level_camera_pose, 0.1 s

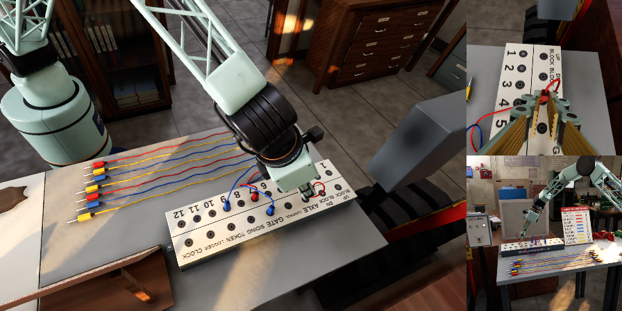R 219 567 340, 48 87 14, 28 0 -96, 13. Base. Camera 700, 4 79 62, 100 -5 0
R555642335548587514528500404013 B500500500

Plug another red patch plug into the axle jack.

R555641336550587506513500401000
